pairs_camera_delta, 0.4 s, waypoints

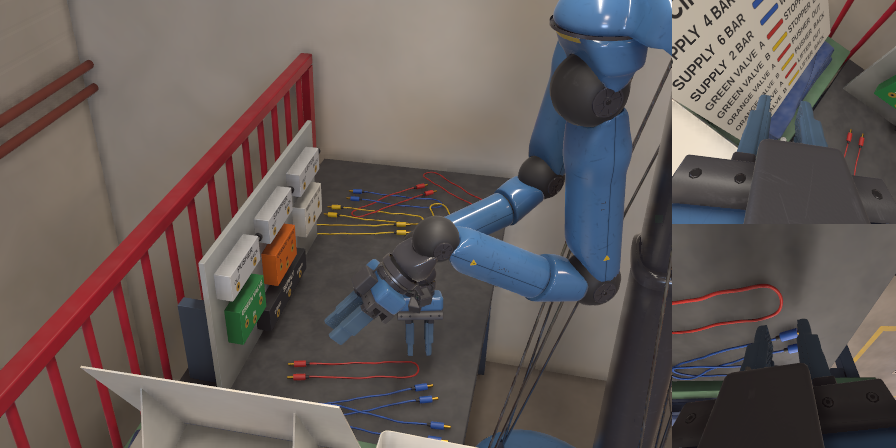R 178 265 1637, 2 97 26, 100 -2 -2, 28. L 2 174 1277, -71 67 24, -20 -51 84, 28. Base. Camera 1157, -3 -85 -53

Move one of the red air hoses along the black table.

R: position x=+0 y=+42 z=+25 rotation rx=-0.3 ry=+0.2 rz=-0.3 | L: position x=+0 y=+0 z=+0
